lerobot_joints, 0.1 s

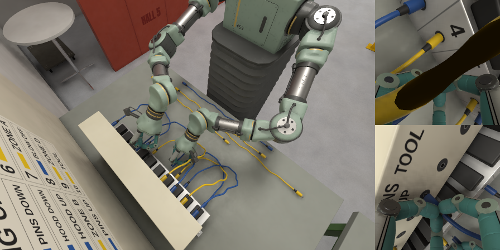R joints 71 4 -67 67 58 -93 -96, 722 2 189, 64 0 -77, -77 0 -64, 3, tips 0 -6 129, 10 5 133, -10 4 133. L joints 67 25 -89 88 51 -79 -81, 652 109 64, 64 0 -77, 77 0 64, 3, tips 0 7 129, 11 -4 133, -10 -3 133. Torso joints 466. Base. Camera 762 331 839, -31 -36 -88, -71 70 -3
{"right_j1.pos": 70.9, "right_j2.pos": 3.8, "right_j3.pos": -66.7, "right_j4.pos": 66.5, "right_j5.pos": 58.2, "right_j6.pos": -93.4, "right_j7.pos": -95.8, "right_grip.pos": 2, "right_thumb_x.pos": 0.0, "right_thumb_y.pos": -6.2, "right_thumb_z.pos": 128.6, "right_index_x.pos": 10.2, "right_index_y.pos": 4.5, "right_index_z.pos": 133.3, "right_middle_x.pos": -10.0, "right_middle_y.pos": 4.3, "right_middle_z.pos": 133.2, "left_j1.pos": 66.5, "left_j2.pos": 25.0, "left_j3.pos": -89.2, "left_j4.pos": 88.4, "left_j5.pos": 51.5, "left_j6.pos": -78.7, "left_j7.pos": -80.7, "left_grip.pos": 2, "left_thumb_x.pos": 0.0, "left_thumb_y.pos": 7.4, "left_thumb_z.pos": 129.2, "left_index_x.pos": 10.7, "left_index_y.pos": -3.8, "left_index_z.pos": 133.4, "left_middle_x.pos": -9.9, "left_middle_y.pos": -2.6, "left_middle_z.pos": 133.3, "t1.pos": 465.9, "forward.pos": 0.0, "left.pos": 0.0, "turn_left.pos": 0.0}

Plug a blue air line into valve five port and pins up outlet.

{"right_j1.pos": 71.0, "right_j2.pos": 3.6, "right_j3.pos": -66.6, "right_j4.pos": 65.8, "right_j5.pos": 57.9, "right_j6.pos": -92.9, "right_j7.pos": -96.2, "right_grip.pos": 0, "right_thumb_x.pos": 0.0, "right_thumb_y.pos": -6.0, "right_thumb_z.pos": 128.9, "right_index_x.pos": 0.7, "right_index_y.pos": 0.7, "right_index_z.pos": 125.6, "right_middle_x.pos": 0.0, "right_middle_y.pos": -0.1, "right_middle_z.pos": 125.7, "left_j1.pos": 66.8, "left_j2.pos": 24.4, "left_j3.pos": -89.1, "left_j4.pos": 88.3, "left_j5.pos": 52.1, "left_j6.pos": -79.4, "left_j7.pos": -80.5, "left_grip.pos": 0, "left_thumb_x.pos": 0.0, "left_thumb_y.pos": 5.6, "left_thumb_z.pos": 128.6, "left_index_x.pos": 0.0, "left_index_y.pos": -0.1, "left_index_z.pos": 125.4, "left_middle_x.pos": 1.9, "left_middle_y.pos": 1.2, "left_middle_z.pos": 125.0, "t1.pos": 465.9, "forward.pos": -0.1, "left.pos": 0.0, "turn_left.pos": 0.0}
